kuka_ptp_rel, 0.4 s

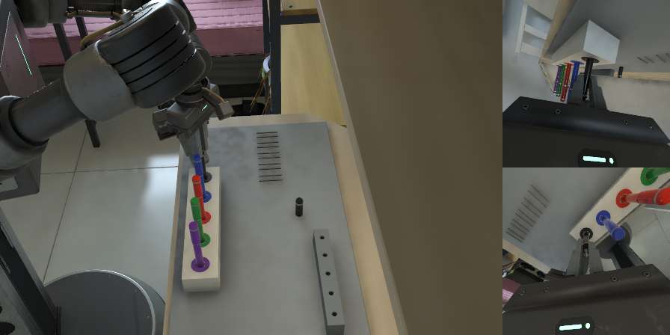R joints 122 21 -112 121 -67 21 52, 441 -142 1035, 0 0 -100, -68 -73 0, 11. L joints 72 17 -83 119 -35 -28 89, 438 -131 994, 20 -85 -48, 97 23 0, 12. Torso joints 721. Base. Camera 382 -942 1742, 14 70 -70, 97 -24 -4

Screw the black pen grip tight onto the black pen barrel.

R: PTP_REL {A1 -1.38, A2 0.18, A3 2.03, A4 -0.17, A5 -2.30, A6 -0.29, A7 50.82}
R: GRIP(0.0)
L: PTP_REL {A1 -0.05, A2 0.05, A3 -0.01, A4 0.00, A5 0.05, A6 0.02, A7 -0.08}
L: GRIP(0.3)
